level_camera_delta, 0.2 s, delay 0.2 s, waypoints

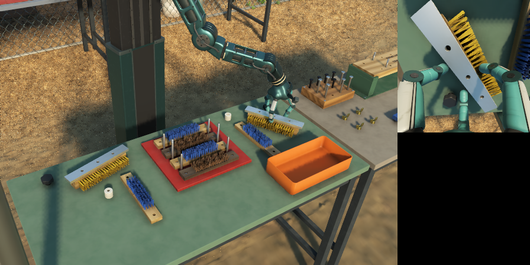R 359 996 1439, -3 100 -4, -100 -3 -2, 70, tips 0 -43 152, 38 22 153, -38 22 153. Base. Camera 1044, 2 61 79, 100 -4 0

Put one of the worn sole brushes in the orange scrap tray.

R496436498500501501499t500502500i499499500m501500500 B500500500
